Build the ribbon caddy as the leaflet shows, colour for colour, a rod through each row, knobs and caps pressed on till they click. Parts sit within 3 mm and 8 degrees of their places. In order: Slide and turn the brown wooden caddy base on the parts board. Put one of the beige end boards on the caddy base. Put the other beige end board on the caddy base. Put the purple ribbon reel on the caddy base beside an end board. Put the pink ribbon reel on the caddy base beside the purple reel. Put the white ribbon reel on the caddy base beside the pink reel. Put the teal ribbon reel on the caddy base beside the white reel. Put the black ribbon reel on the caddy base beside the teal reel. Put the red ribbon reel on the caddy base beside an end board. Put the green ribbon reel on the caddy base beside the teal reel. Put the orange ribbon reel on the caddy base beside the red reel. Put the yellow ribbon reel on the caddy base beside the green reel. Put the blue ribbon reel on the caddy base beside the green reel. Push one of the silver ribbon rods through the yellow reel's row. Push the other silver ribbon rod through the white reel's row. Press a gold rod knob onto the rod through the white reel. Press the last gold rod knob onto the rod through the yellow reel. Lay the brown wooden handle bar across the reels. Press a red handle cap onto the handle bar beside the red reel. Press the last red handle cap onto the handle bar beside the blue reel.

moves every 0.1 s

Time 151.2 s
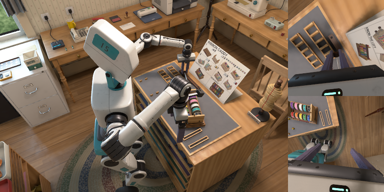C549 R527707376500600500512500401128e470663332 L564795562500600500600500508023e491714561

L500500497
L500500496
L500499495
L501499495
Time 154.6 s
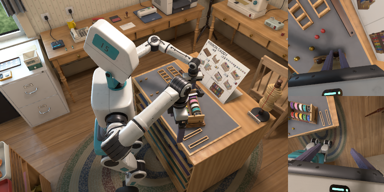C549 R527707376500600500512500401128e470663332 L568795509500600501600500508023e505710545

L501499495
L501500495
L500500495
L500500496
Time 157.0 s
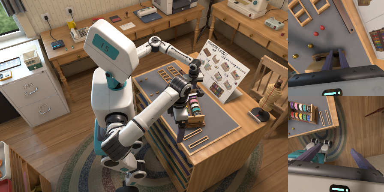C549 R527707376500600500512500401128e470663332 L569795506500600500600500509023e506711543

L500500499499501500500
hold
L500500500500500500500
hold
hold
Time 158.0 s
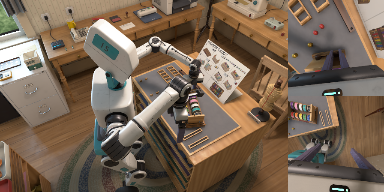C549 R527707376500600500512500401128e470663332 L569795504500600500600500508023e507711543

L500500497
hold
hold
hold
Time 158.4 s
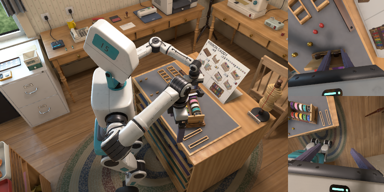C549 R527707376500600500512500401128e470663332 L569795504500600500600500508041e507711542

hold
hold
R500500498501501499500
R500499495502502498500
R501498492503503498500
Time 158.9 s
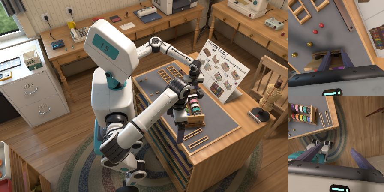C549 R527707375502600501510501401128e469664330 L569795504500600500600500508041e507711542

R501497489505503497500
R501497486507504495500e486514484
R501498484508506494500e484517482
R501498482510506493500e484522479
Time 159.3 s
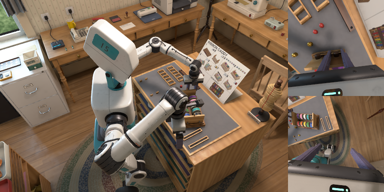C549 R527706369509599511504511401128e464670324 L569795504500600500600500508041e507711542

R502499482511506493500e485528477
R503501483512506493500e488532477
R505503484514505493500e490537477
R507505487515504492500e493542478
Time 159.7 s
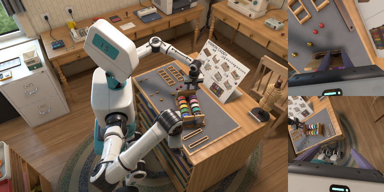C549 R529706361522592532497534406128e459684313 L569795504500600500600500508041e507711542

R509506492516503492500e498544481
R510506498516501493500e505546484
R513505505516499493500e513548487
R516505512516498493500e520547491
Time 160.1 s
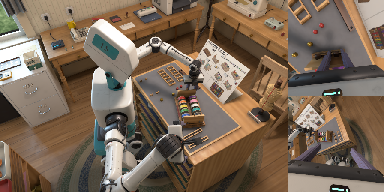C549 R535708362532578554501557418128e461706305 L569795504500600500600500508041e507711542

R520508520517498497500e526545496
R526515531519503505500e534542501 Le500500499
R530524542521507515500e538539506
R529525553520507520500e544534512
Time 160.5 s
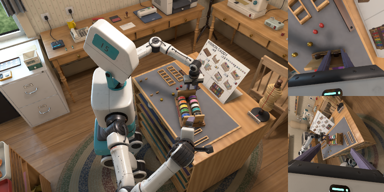C549 R544715374528565571492575435128e475724306 L569795504500600500600500508041e507711542

R525525559517506522500e544528516
R519527561514507526500e538521517
R512534558511509531500e530516516
R506539553508510533500e523514514
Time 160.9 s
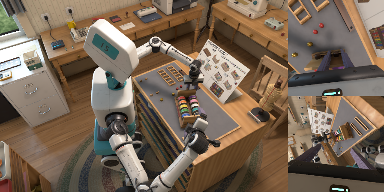C549 R552730404509557582448573455128e492735314 L569795504500600500600500508041e507711542

R501540550505510533500e522513515
R496538548503509532500e520511515
R492535545501508529500e517510514
R490532540500508526500e515508513
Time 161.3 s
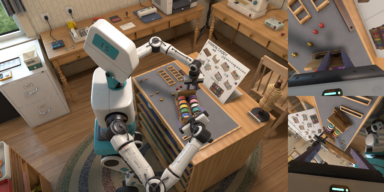C549 R550745422494556583419545463128e502740322 L569795504500600500600500508041e507711542

R488529536499507524500e513507512
R487526531498506521500e512506512
R488522526497505517500e510504510
R489519521497504514500e508503508
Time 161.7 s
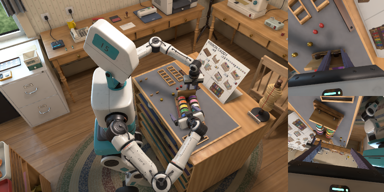C549 R543756436483556581406515470128e507742327 L569795504500600500600500508041e507711542

R490515516498503511500e506503507
R492510512499502508500e504501504
R495506507499501504500e503501503
hold
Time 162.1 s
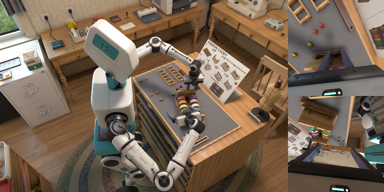C549 R540762442479556580404502473128e510743330 L569795504500600500600500508041e507711542

R500500500500500501500
hold
R500500500500500500500
R500501501500500499460
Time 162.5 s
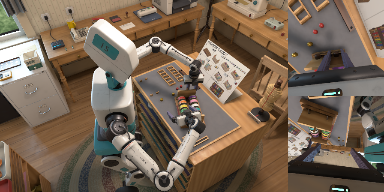C549 R540761442479556580404502473128e510743330 L569795504500600500600500508041e507711542

R496506511500502500460 L496491503
R491513525501504500460 L492479507
R486519539501505500460 L482471511
R484524548502507500460 L469469514
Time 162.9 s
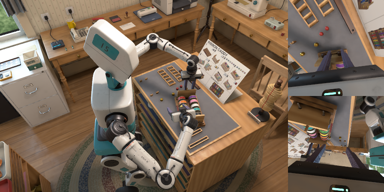C549 R535768455483555582402502479088e511746333 L563786507500600500600500508041e503707547

R483526552502507501460 L463468515
R483526552502507501460 L462468515e471482526
R483526551502508500478 L462468515
R482526550502508500500 L461468516
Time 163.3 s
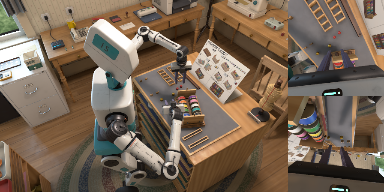C549 R526780477492552585401501490037e516754345 L546772513501600500600499508041e489700559

R482526551502508500500 L464472514
R483527551501508500500 L470477511
R486525547501507500500 L481486506
R489521540501506500500 L492495502
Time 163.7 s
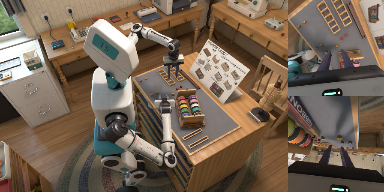C549 R519790496499551586400501499037e516767364 L535764516501600500600499508041e479698566

R494514525501505500500 L499499500
hold
R501501500
hold
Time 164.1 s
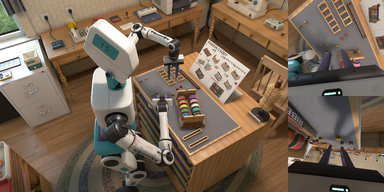C549 R517793502503550587400501503037e513772370 L535763516500600500600500508041e479698565

hold
hold
R499509499
R498518498500499501500
R498521498
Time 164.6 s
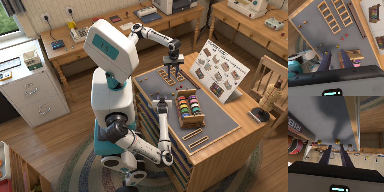C549 R517798502502550587400500502037e512773369 L535763516500600500600500508041e479698565

R499519499
R499512499
hold
hold
R499499501500500500463
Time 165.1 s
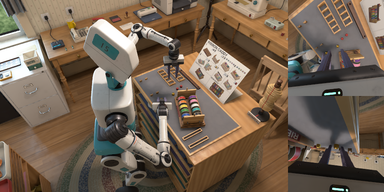C549 R516802501502550587400500502037e510775368 L535763516500600500600500508041e479698565

hold
R500500500
hold
hold
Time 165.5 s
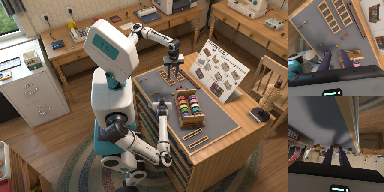C549 R516802501502550587400500502021e510775368 L535763516500600500600500508041e479698565

hold
hold
hold
R500483500
R502465499500501502500e511488502
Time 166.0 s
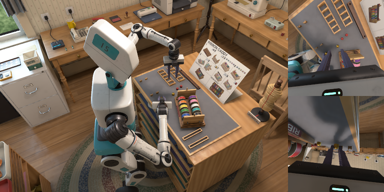C549 R516797501502550587400499502021e511775369 L535763516500600500600500508041e479698565

R507454492500506506500e512486498
R513451482502511511500e507490491
R520464470503519519500e495500481
R526481460504526527500e485507475
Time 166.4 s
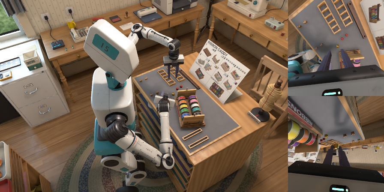C549 R523780492510550586406476524021e513771365 L535763516500600500600500508041e479698565

R529489456504530530500 L500500500
R529491455504530530500
R529492454504530530500
R529493453504530530500
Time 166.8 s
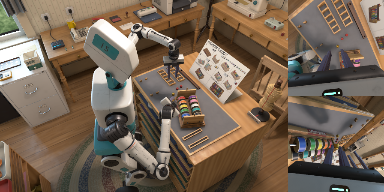C549 R536775472524553581445439557021e506774354 L535763516500600500600500508041e479698565

R529494452503530530500
R528495453503530530500
R527495454504530530500
R527495454504530530500
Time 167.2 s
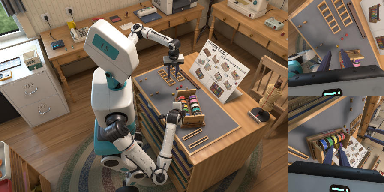C549 R548772452532563571506424565021e504773348 L535763516500600500600500508041e479698565

R527494452503530530500e507486491
R525494452503530530500
R522494453503530530500
R520492454504530530500
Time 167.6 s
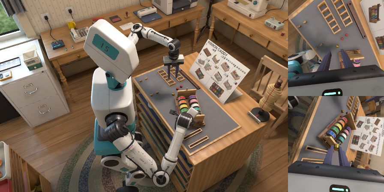C549 R559769432529575559565439545021e507767345 L535763516500600500600500508041e479698566

R521491456504530530500
R521496463503529529500e513481497 L502502500500500500460
R520516482502523523500e509491502 L514512497
R519537502502516516500 L528524494
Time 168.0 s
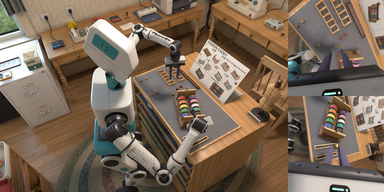C549 R568772421519583552595470513021e511761344 L539767516500600500600500508026e481699564

R518548518501509508500 L539535491e530507480
R515548524 L543541490e533510476
R510540523 L544542490
R507530518 L543541491
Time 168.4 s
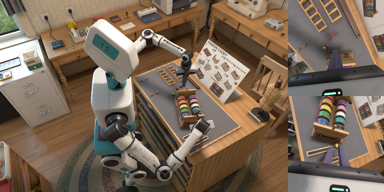C549 R574789429518584552596475507021e511767351 L555782513499600500600501508000e495704555

R505518512 L539536492
R502509506 L531530493
R500504503 L518517495
hold
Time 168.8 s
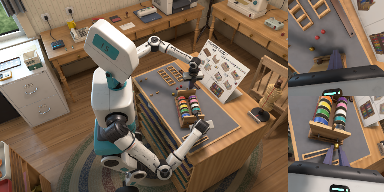C549 R575794432519584552596474508021e510769353 L568795510499600500600501508000e505712545

hold
L500500501
hold
hold
L500500499501501500500
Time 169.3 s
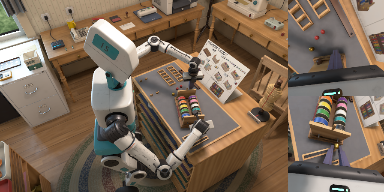C549 R575794433519584552596474508021e510769353 L569795510500600500600500508000e505712546

R501499503 L500499497
R502499505500501501500 L500499495
R502499505 L500499495
R501499505 L499500496
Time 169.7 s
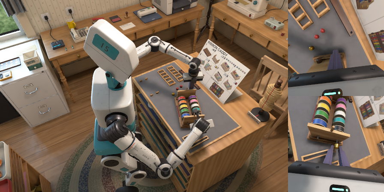C549 R575794434518584552596475507021e511769355 L569795509500600501600500508000e505711545

R500499506 L499500497
R499500506
R499500505 L500500499
R500500505
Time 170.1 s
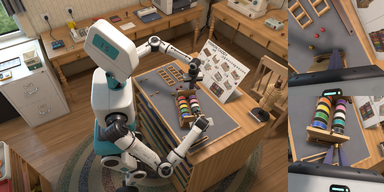C549 R575794436519584551596474507021e512769356 L569795508500600501600500508000e505711544

R500500505 L500500498
R499500505 L500500497
R499500504 L500500496
hold
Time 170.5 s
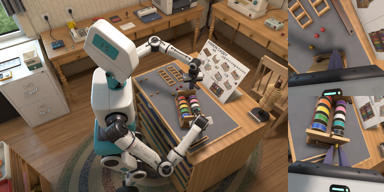C549 R575794438519584551596475507021e512769358 L569795508500600501600500508000e506711544

R500500503
hold
hold
R499500501 L499500500
R499500500501500500515 L499501504
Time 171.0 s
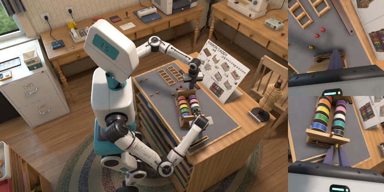C549 R575794438518584551596475507021e512769357 L568795508500600501600500508000e506711544

R499500500501500500511 L500501505
L500500503
hold
hold
hold
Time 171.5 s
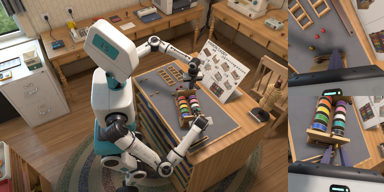C549 R575794438518583552596474507032e512769357 L568795509500600501600500507000e505711545

R496486490
R492470480
R490459473
R488455472499498499505
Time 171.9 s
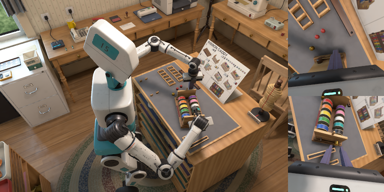C549 R572783431519583552596474506032e512765352 L568795509500600501600500507000e505711545

R486453483496492494500
R483458499492485489500e513475494
R482475525489478484500e517477505
R483492546487473481500
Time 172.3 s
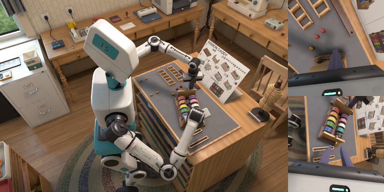C549 R566767428522585548590463524037e517756349 L568795509500600501600500508000e505711545

R484501555486471479500
R485503556486471478500
R486502556486471478500
R486501556487471478500
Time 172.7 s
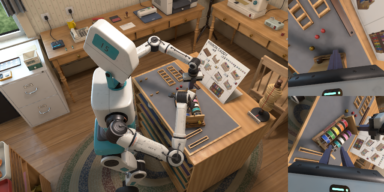C549 R557768454532585541548448570037e525751365 L568795509500600501600500508000e505711545

R485500557487471478500
R485500558487471478500
R485500559487471478500
R485501559487471478500
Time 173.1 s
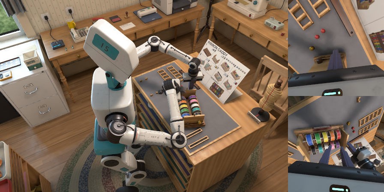C549 R550768479542581541495457590037e530744384 L568795509500600501600500508000e505711545

R484501557486471479500
R484502556487471479500
R486507555488472479500
R489517550489475481500
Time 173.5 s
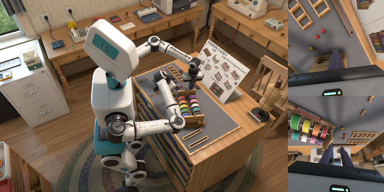C549 R543770503549574545446485583037e529736403 L568795509500600501600500508000e505711545

R492534535492483488500
R496548519497491494500
R499549507500496498500
R499540502
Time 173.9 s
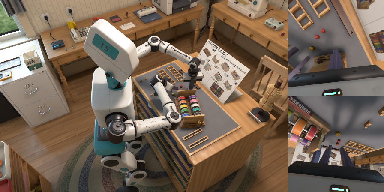C549 R540787514551571549431500572037e525741409 L568795509500600501600500507000e505711545

R499523500
R500508499500500500500
hold
hold
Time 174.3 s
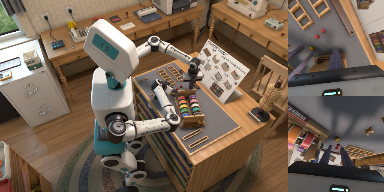C549 R540793514551571549431500572037e525744409 L568795509500600501600500507000e505711545

R500509500
R500518500
R500520500
R500517499
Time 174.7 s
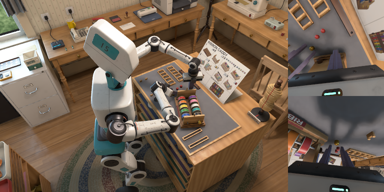C549 R540799514551571549431500572037e524747408 L568795509500600501600500508000e505711545

R499511499
hold
hold
R500500500500500500463
hold
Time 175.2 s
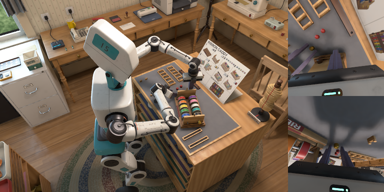C549 R540802513551571549431500572037e523749408 L568795509500600501600500508000e505711545

hold
hold
hold
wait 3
R500483500
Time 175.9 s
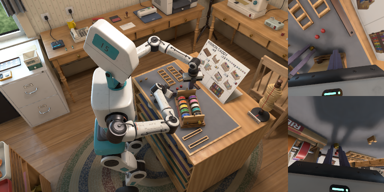C549 R540802513551571549431500572021e523749408 L568795509500600501600500507000e505711545

R499464499
R500449499
R501443498501502501500e508470502
R501443491502505505500
